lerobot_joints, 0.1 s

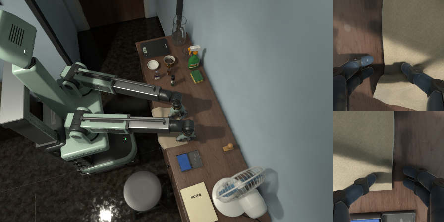R joints 20 96 200 3 -95 -20, 636 -371 818, 3 5 -100, 100 1 3, 46, tips 0 -30 144, 12 33 146, -12 33 146. L joints -33 95 258 0 -90 33, 634 -208 820, 7 -5 -100, -100 0 -7, 47, tips 0 31 145, 12 -33 146, -12 -33 146. Torso joints 492. Camera 397 -777 2134, 12 43 -89, 96 -27 0
{"right_j1.pos": 20.1, "right_j2.pos": 95.5, "right_j3.pos": 200.5, "right_j4.pos": 3.0, "right_j5.pos": -95.1, "right_j6.pos": -20.2, "right_grip.pos": 36, "right_thumb_x.pos": 0.0, "right_thumb_y.pos": -30.1, "right_thumb_z.pos": 144.2, "right_index_x.pos": 11.5, "right_index_y.pos": 32.8, "right_index_z.pos": 146.4, "right_middle_x.pos": -11.5, "right_middle_y.pos": 32.5, "right_middle_z.pos": 146.1, "left_j1.pos": -32.7, "left_j2.pos": 95.2, "left_j3.pos": 257.7, "left_j4.pos": 0.5, "left_j5.pos": -90.4, "left_j6.pos": 32.9, "left_grip.pos": 37, "left_thumb_x.pos": 0.0, "left_thumb_y.pos": 30.6, "left_thumb_z.pos": 144.8, "left_index_x.pos": 11.5, "left_index_y.pos": -33.4, "left_index_z.pos": 146.5, "left_middle_x.pos": -11.5, "left_middle_y.pos": -33.4, "left_middle_z.pos": 146.3, "t1.pos": 492.0}

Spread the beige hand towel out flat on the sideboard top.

{"right_j1.pos": 20.9, "right_j2.pos": 95.4, "right_j3.pos": 178.6, "right_j4.pos": 3.0, "right_j5.pos": -95.0, "right_j6.pos": -21.0, "right_grip.pos": 40, "right_thumb_x.pos": 0.0, "right_thumb_y.pos": -34.8, "right_thumb_z.pos": 145.5, "right_index_x.pos": 11.5, "right_index_y.pos": 32.7, "right_index_z.pos": 146.5, "right_middle_x.pos": -11.5, "right_middle_y.pos": 32.9, "right_middle_z.pos": 146.2, "left_j1.pos": -33.7, "left_j2.pos": 95.1, "left_j3.pos": 241.6, "left_j4.pos": 0.7, "left_j5.pos": -91.1, "left_j6.pos": 33.9, "left_grip.pos": 40, "left_thumb_x.pos": 0.0, "left_thumb_y.pos": 35.6, "left_thumb_z.pos": 145.8, "left_index_x.pos": 11.5, "left_index_y.pos": -33.4, "left_index_z.pos": 146.4, "left_middle_x.pos": -11.5, "left_middle_y.pos": -33.6, "left_middle_z.pos": 146.5, "t1.pos": 491.2}
